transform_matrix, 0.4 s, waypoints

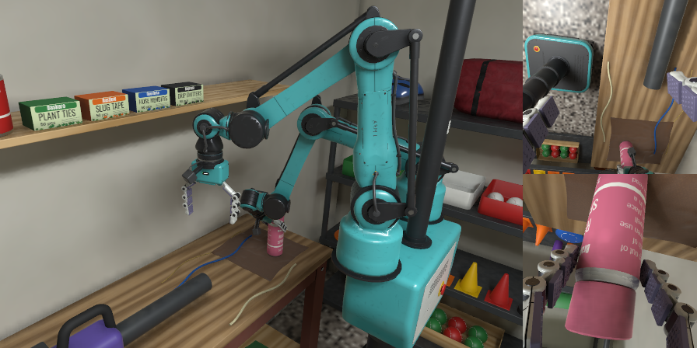R 550 -145 1017, 4 -71 -71, 100 6 0, 72. L 399 361 1306, 0 0 -100, 94 34 0, 116. Camera -269 1000 1800, 58 -73 -37, -78 -63 3
right matrix: -0.039 0.998 0.043 0.550 0.707 0.059 -0.705 -0.145 -0.706 0.003 -0.708 1.017; gripper: 0.072
left matrix: -0.341 0.940 -0.002 0.399 0.940 0.341 0.002 0.361 0.003 -0.001 -1.000 1.306; gripper: 0.116

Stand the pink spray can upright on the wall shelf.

right matrix: -0.034 0.999 0.038 0.550 0.707 0.051 -0.706 -0.145 -0.707 0.003 -0.707 1.020; gripper: 0.053
left matrix: -0.341 0.940 -0.002 0.399 0.940 0.341 0.002 0.361 0.003 -0.002 -1.000 1.306
